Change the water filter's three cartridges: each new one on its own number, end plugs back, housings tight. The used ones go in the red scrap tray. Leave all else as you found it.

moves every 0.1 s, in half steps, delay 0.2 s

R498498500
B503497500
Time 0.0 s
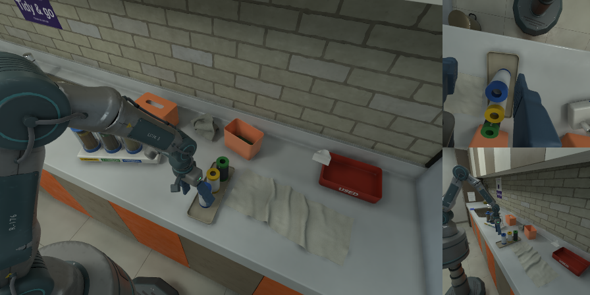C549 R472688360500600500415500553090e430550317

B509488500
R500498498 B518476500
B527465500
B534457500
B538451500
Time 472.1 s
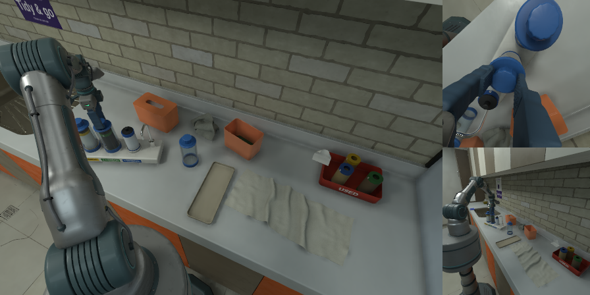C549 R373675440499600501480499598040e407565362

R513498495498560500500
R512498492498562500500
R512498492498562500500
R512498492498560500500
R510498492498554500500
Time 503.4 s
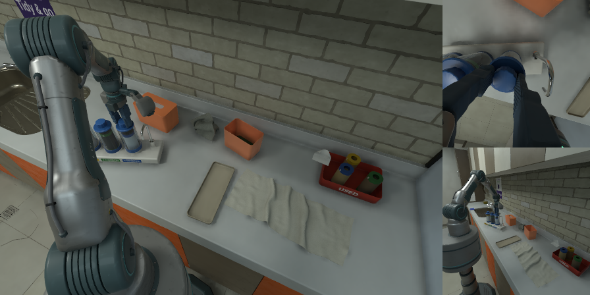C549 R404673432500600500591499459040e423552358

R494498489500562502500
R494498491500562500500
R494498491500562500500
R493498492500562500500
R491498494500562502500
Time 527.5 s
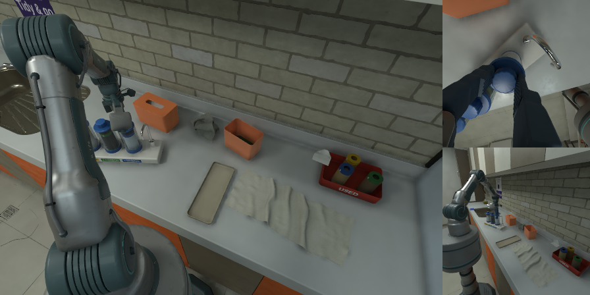C549 R402675430500600500550500413040e422551357

R495496493500528500500
R495496493500536500500
R493496494500542500500
R491496494500550500500
R489496496500558500500
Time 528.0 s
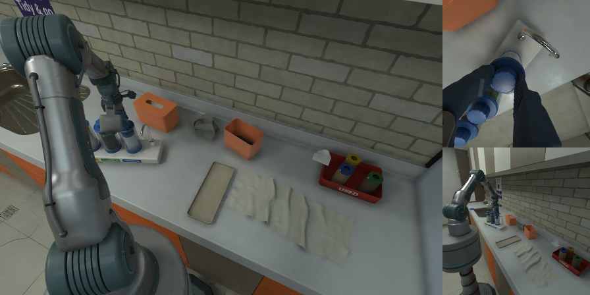C549 R401675429500600500531500405040e421551356

R488496497500560500500
R488496499502560502500
R488496499502560502500
R489496502502562502500
R489496502502560500500
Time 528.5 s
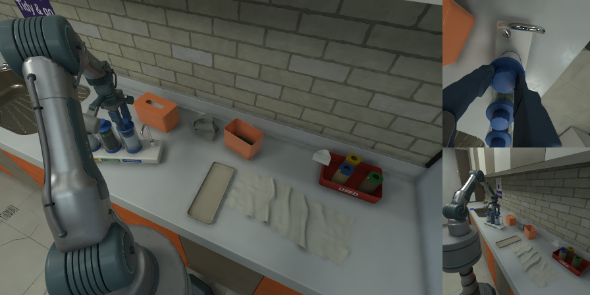C549 R398675429500600499477499403040e420552357

R489496504502560500500
R491496504502560500500
R493496505502560500500
R492496507502560500500
R494496507502562500500
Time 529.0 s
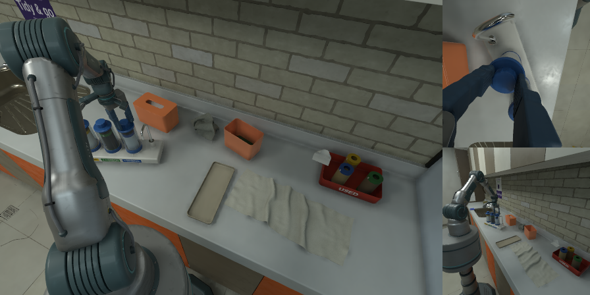C549 R396675430500600499434499425040e419553357

R496496507502562500500
R496496507502560500500
R498496508502560500500
R500496508502560498500
R500496508502560498500
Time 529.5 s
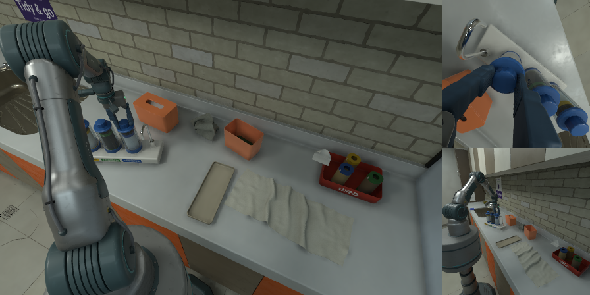C549 R394675432500600499403499474040e418555358

R502496509502560498500
R504496509502560498500
R507496508502560498500
R507496508502560498500
R509496506502562498500
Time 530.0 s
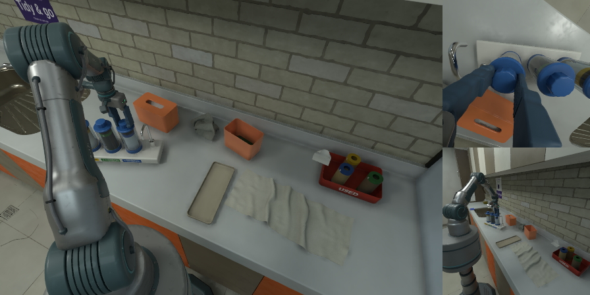C549 R394675435499600499404499527040e418556360

R509494506500562498500
R511494504500560498500
R511496504500560498500
R512496503500560498500
R512496501500560498500
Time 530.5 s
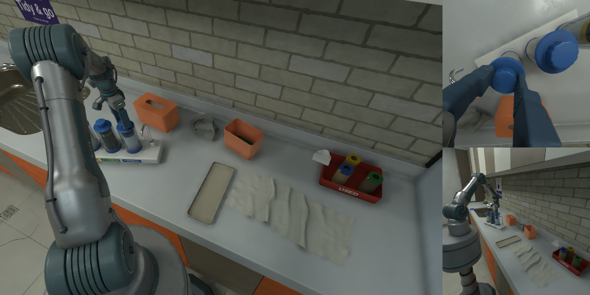C549 R396675438499600500432499573040e419557361

R513496499500560498500
R513496499500560498500
R515496499498560498500
R515496497498560498500
R515496495498560498500
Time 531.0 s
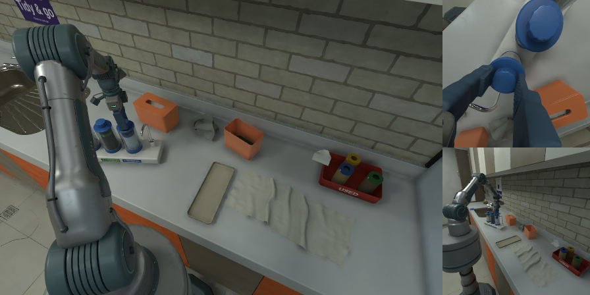C549 R398675439499600500474499597040e420558361

R513496495498560498500
R514496493498560498500
R514496491498560498500
R512496490498560498500
R512496490498560500500
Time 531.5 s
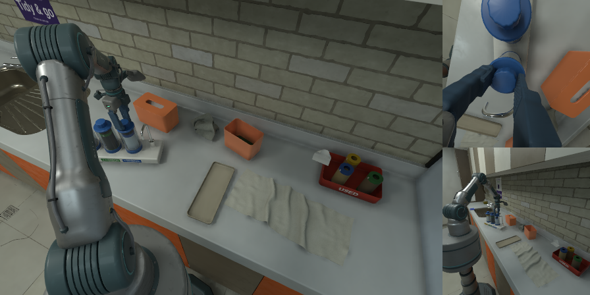C549 R400675439499600501527499596040e421557361

R511496488498560500500
R511496488498554500500
R508496490498548500500
R506496489498540500500
R506496489498532500500
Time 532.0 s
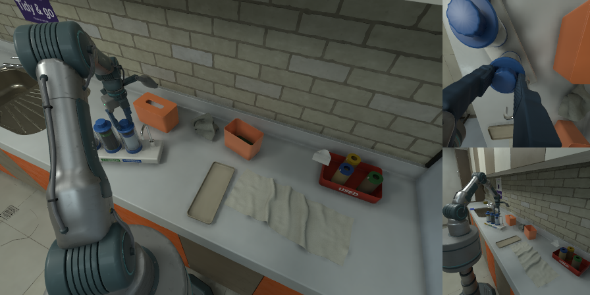C549 R403675438500600501575499567040e422556361

R504496491498524500500
R504496491498518500500
hold
hold
hold
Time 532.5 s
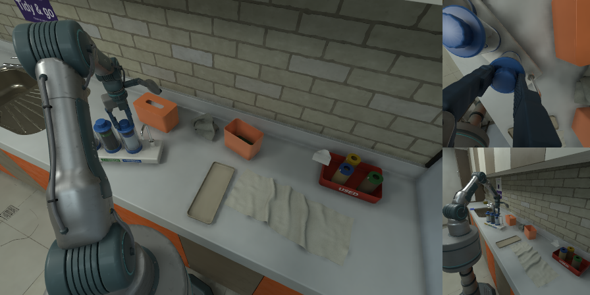C549 R404675437500600501589499546040e423555360

R501496494498500500515
R501496494498500500506
hold
hold
R500498498500498500508
hold
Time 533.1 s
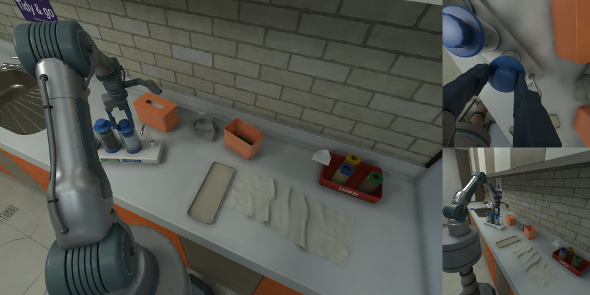C549 R404675436501600500589500546047e423555360

R502498498
R506498499
R508496500
R508496500
R504496499500496500500
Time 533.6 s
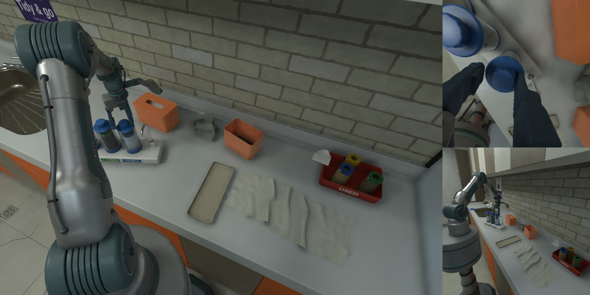C549 R404675437501600500589500547056e423556361

R502498500500486500500
R498498502500476500500
R497498503500464500500
R495496505500454500500
R492496507502442500500
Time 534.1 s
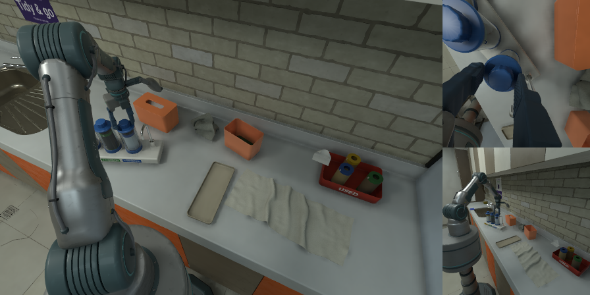C549 R405675438501600500583500556056e423556361

R489496506502432502500
R487496505500424502500
R483496504500420500500
R481496504500418500500
R480498500502416500500
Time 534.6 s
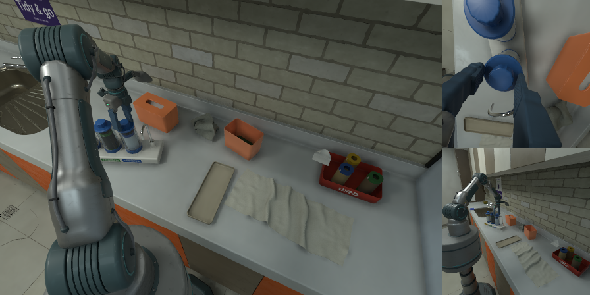C549 R402675440500600500539500592056e422558362

R480496498502416500500
R483496494500418500500
R483496492500418502500
R486498489500418502500
R484498486500416502500
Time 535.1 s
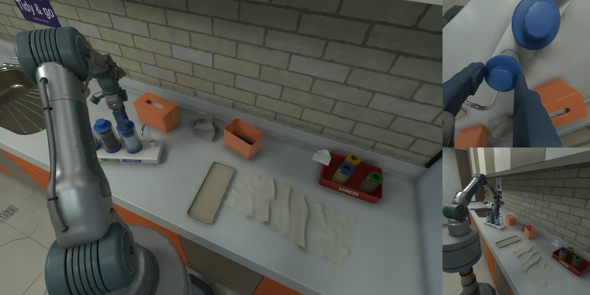C549 R397675440501600500468500595056e419559362

R487496485500416500500
R487496483500418500500
R490498479500418500500
R492498478500418502500
R497498477500416502500
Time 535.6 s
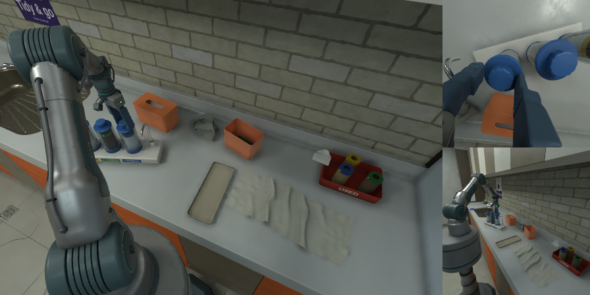C549 R394675438501600500416500555056e418558361

R499496477500418500500
R501498478500418500500
R500498480500418500500
R506498481498416500500
R509496479500416500500
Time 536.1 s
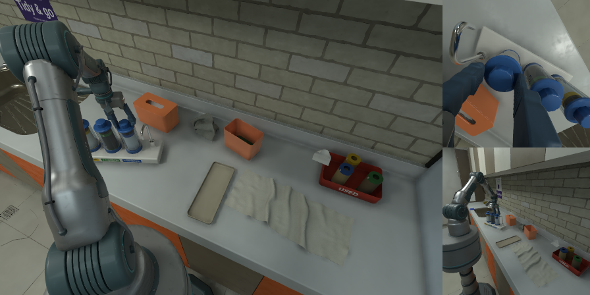C549 R393675433500600500402500478056e417555359

R512496480500418500500
R514494483500418500500
R517496485498418500500
R519496488498416500500
R521498490500416500500
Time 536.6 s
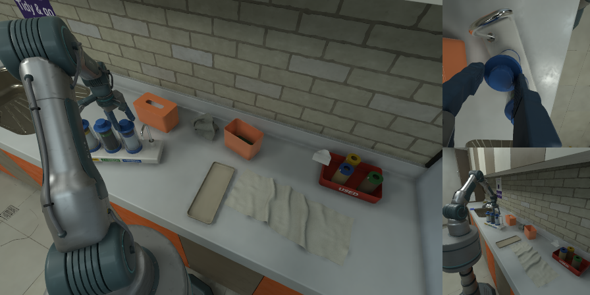C549 R395675429500600500442500418056e418552356

R520496492500416500500
R520496494500422498500
R519498496500428498500
R516498499500436500500
R514498501500446500500
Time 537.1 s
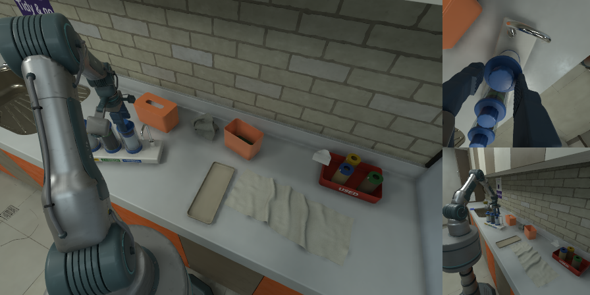C549 R400675427500600500510500401056e421551356

R510498500500458500500
R506498499500470498500
R504496499500482498503
R500496502500492500500
R498496502500498500491
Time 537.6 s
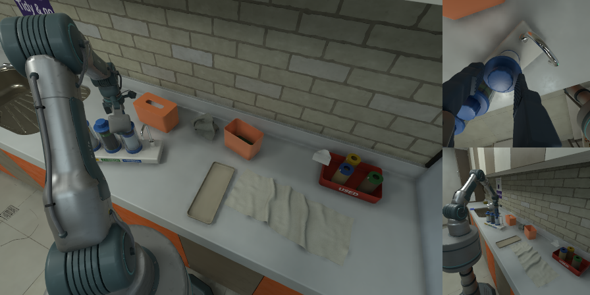C549 R402675428500600500548500412056e422551356

R497496503
R497496503500500500487
R498496502
R498498498502500500492
hold
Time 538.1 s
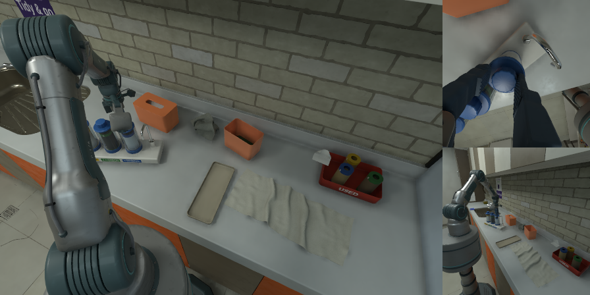C549 R402675430500600499550499413046e422552357

hold
hold
R500496498500500500490
R500496498500500500490
R500496498500500500490
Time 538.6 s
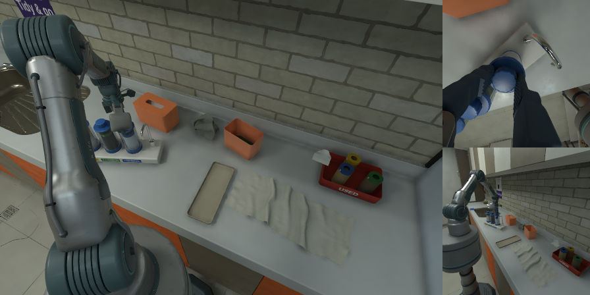C549 R402675430500600500550500413041e422552357

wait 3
R498496498500506500500
R498496498500514500500
R497496497500522500500
R495496497500528500500
R493496496500536500500
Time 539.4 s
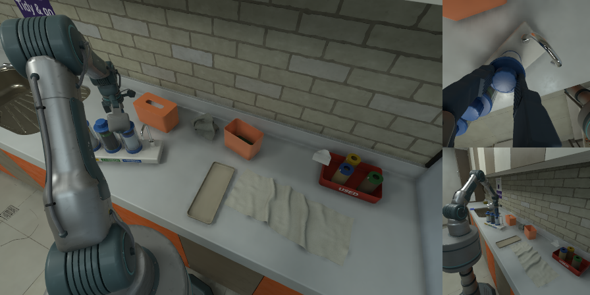C549 R402675429500600500545500411040e422552357

R493496496500544500500
R491496496500552500500
R490498498500558500500
R490496498502562502500
R490496500502564502500
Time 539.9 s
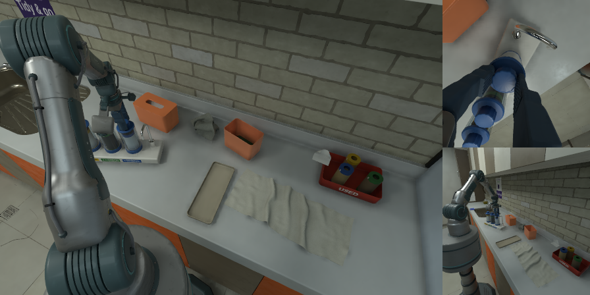C549 R400675429501600500509499400040e421552357

R490496500502564502500
R491498502502562500500
R491498502502562500500
R491498504502562500500
R491498504502562500500
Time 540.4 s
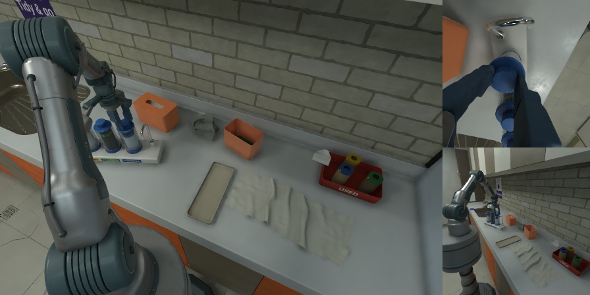C549 R397675429500600499456499410040e419553357

R493498505502560500500
R494498507502560500500
R496498507502562500500
R496498507502562500500
R498498508502562500500
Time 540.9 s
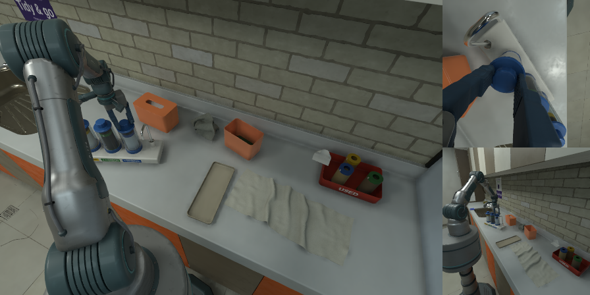C549 R395675431500600499416500446040e418554358

R498498508502562500500
R501498506502562500500
R501498506502560498500
R502498509502560498500
R504498509502562498500
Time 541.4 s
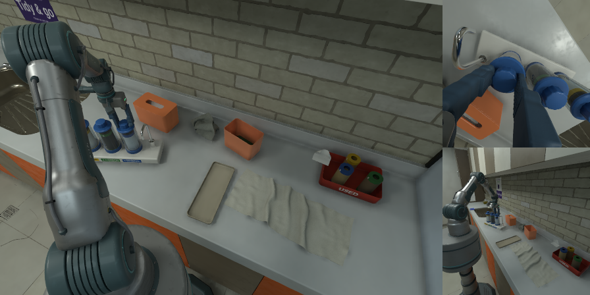C549 R394675434500600499400500498040e418556359

R506498509502562498500
R507498508502562498500
R509498508500560498500
R509498508500560498500
R509498506500560498500
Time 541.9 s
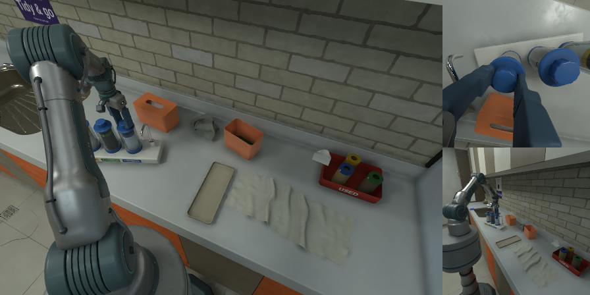C549 R395675437499600500414500550040e418557361

R509498506500560498500
R509498504500556498500
R510498502500552498500
R508498502500546498500
R508498500500542498500
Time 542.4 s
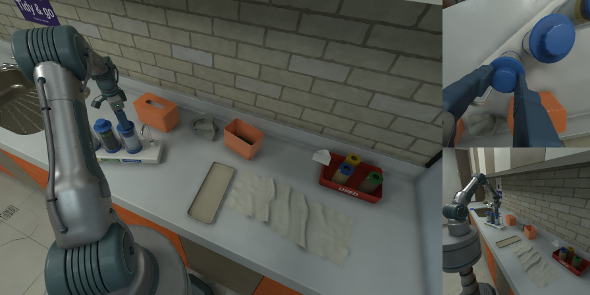C549 R397675438499600500450500587040e419558362

R508498500500538498500
R508498500500534498500
R506498499500532498500
R506496499500528498500
R507496497500526498500
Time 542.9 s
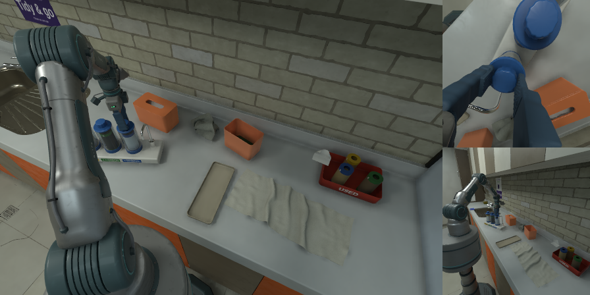C549 R398675439499600500482500598040e420558362

R507496497498524498500
R505498497498522500500
R503498497498520500500
R503498497500520500500
R503498497500520498500
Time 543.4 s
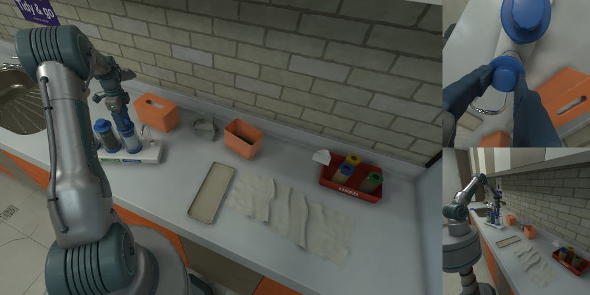C549 R400675439499600500500500600041e421558362

R503498497500516498500
R501498496
R501498496498506500500
hold
hold
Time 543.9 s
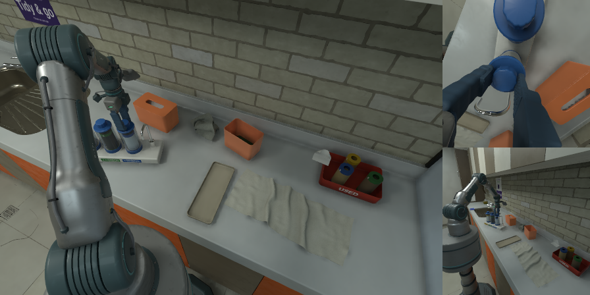C549 R400675439500600501510499600040e421558362

R499498496498504500515
R499498496498504500507
hold
R501498496
hold
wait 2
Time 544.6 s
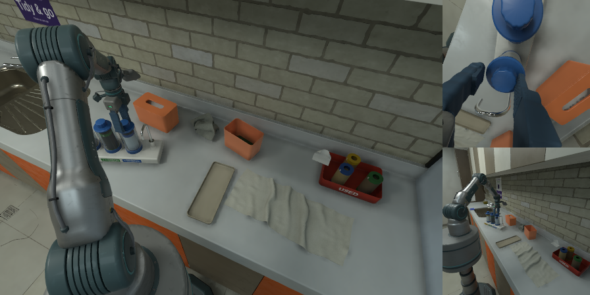C549 R400676439500600500511500599055e421558362

hold
R501496496500500500508
hold
R500498498
hold
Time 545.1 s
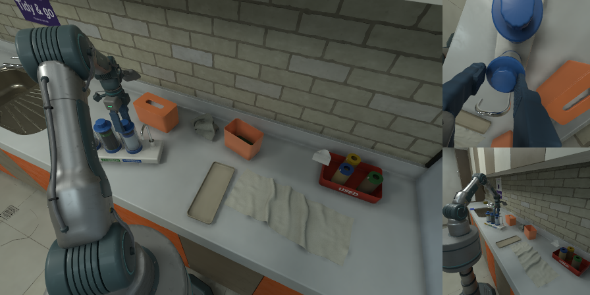C549 R400676439500600500511500599055e421558362

hold
R502496500
R501494504
R501486504
R500474500
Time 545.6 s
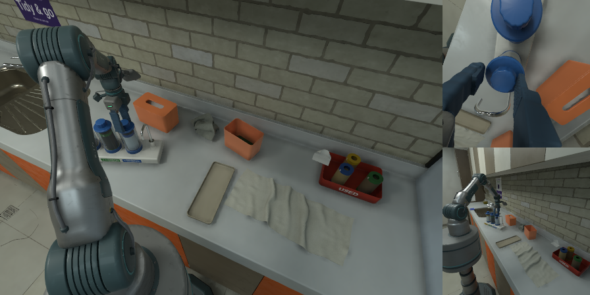C549 R400676440500600500511500599055e421559362

R500456498
R499444496
R499436494
R501434486500500500505
R510440463
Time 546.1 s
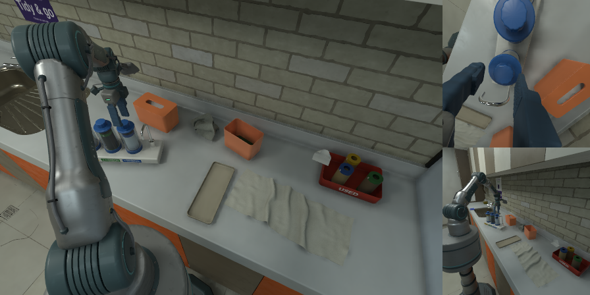C549 R400667440500600500511500599055e421556360

R521450439
R533460415
R535466401500500500503
R536470397
R536472397
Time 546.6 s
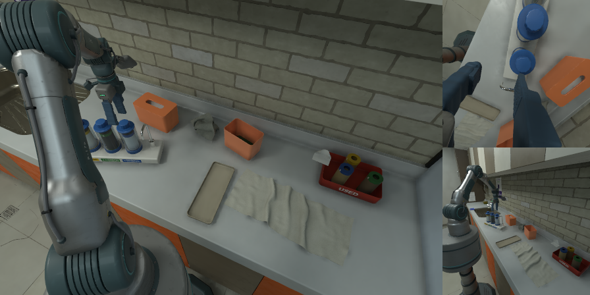C549 R404655428500600501511500599064e425543349

R539474396
R539474396498500500505
R540472398
R539474406
R532478419
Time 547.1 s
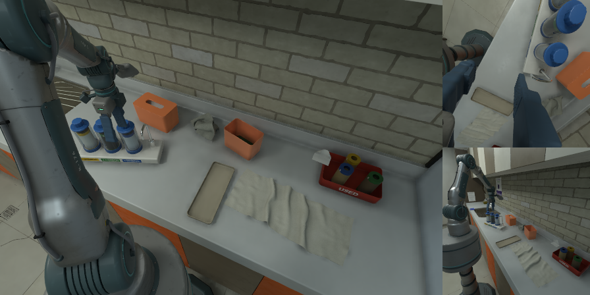C549 R414648402500600501511499599068e431529329

R524484434
R516488454
R511490470498500500505
R506494483
hold
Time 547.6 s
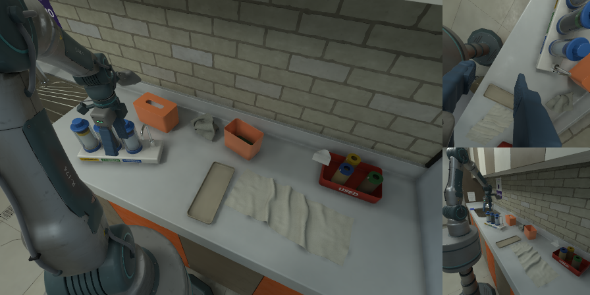C549 R420644386500600501511499599068e436522312

R501496496498500500497
hold
hold
R501498496500500500507
hold
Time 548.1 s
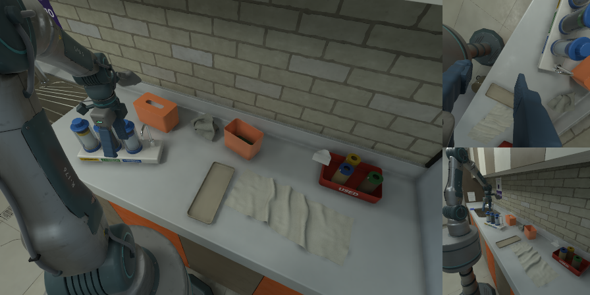C549 R420644385500600500511500599069e436521311

hold
R501498496
hold
hold
hold
